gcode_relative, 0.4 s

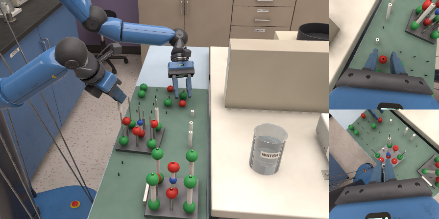R 467 -87 204, 29 50 -82, 87 -50 0, 11. L 621 174 64, 19 -68 -71, -96 -26 0, 37. Base. Camera 752 -860 714, -16 81 -57, 98 18 -2

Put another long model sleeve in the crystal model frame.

T1 G91 G1 X0.5 Y-0.7 Z-17.6 A0.0 B0.0 C0.0 S7.0
T2 G91 G1 X-1.5 Y-1.1 Z-11.2
